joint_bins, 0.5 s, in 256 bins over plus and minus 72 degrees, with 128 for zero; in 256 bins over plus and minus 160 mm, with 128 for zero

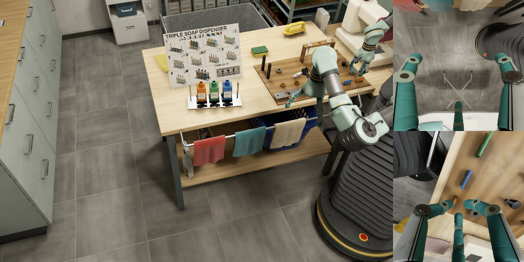R joints 89 46 -106 124 -127 92 -95, 401 -198 80, 0 0 -100, 84 -54 0, 24, tips 0 -20 147, 18 10 147, -17 10 147. L joints 136 85 -108 115 -135 150 -119, 319 466 316, 0 0 -100, 0 -100 0, 142, tips 0 82 147, 71 -41 147, -71 -41 147. Torso joints 433. Base. Camera -88 1396 1231, 51 -44 -74, -68 -73 -4

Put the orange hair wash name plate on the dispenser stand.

128 128 128 128 128 128 127 43 128 128 128 128 128 128 128 128 128 128 128 128 128 128 128 128 255 128 128 128 128 128 128 128 128 128 128 128 128 128
